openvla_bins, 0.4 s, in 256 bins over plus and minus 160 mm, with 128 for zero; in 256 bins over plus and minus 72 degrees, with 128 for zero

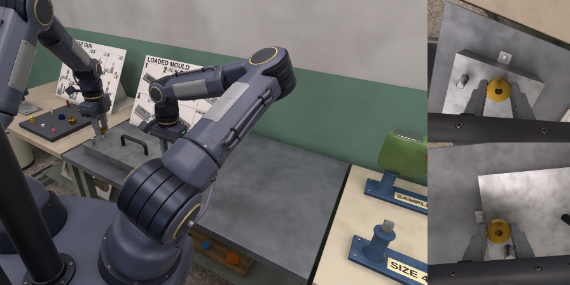R -137 44 893, -1 85 53, -85 -29 44, 33. L -414 -50 1036, -1 85 53, 29 -51 81, 32. Base. Camera 1391, 1 -85 -53

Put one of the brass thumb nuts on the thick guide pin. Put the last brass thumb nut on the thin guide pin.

128 128 128 128 128 128 2 129 129 127 128 128 128 51 128 128 128
